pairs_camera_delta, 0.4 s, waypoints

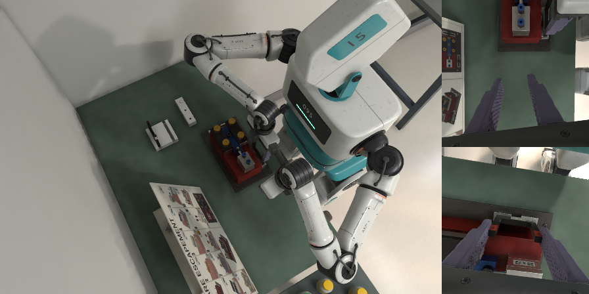R 141 6 1324, 1 42 91, 48 79 -38, 77. L 149 118 1140, -16 21 97, 80 -55 25, 40. Base. Camera 2118, -1 -42 -91

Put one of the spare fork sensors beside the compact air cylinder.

R: position x=+0 y=+4 z=+8 rotation rx=+0.0 ry=-0.1 rz=+0.2 grip=-10 | base forward=+0 left=+0 turn_left=+0.0
